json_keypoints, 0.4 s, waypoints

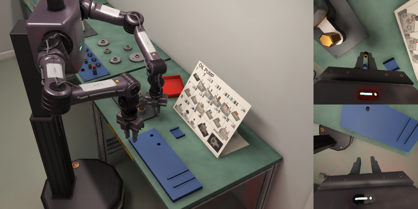R 373 -346 171, 0 1 -100, 82 -58 0, 29. L 479 -37 38, 0 0 -100, 99 -17 0, 12. Base. Camera 490 -1447 1256, 0 77 -63, 100 0 0
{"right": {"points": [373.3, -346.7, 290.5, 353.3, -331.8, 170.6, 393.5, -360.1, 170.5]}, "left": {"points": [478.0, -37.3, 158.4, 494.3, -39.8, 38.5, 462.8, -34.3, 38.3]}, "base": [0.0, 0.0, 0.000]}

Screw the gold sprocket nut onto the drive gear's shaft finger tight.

{"right": {"points": [373.0, -346.1, 290.9, 352.9, -331.4, 170.9, 393.2, -359.7, 170.8]}, "left": {"points": [428.1, 22.9, 209.7, 437.8, 25.4, 89.7, 418.4, 20.4, 89.7]}, "base": [0.0, -0.2, 0.000]}
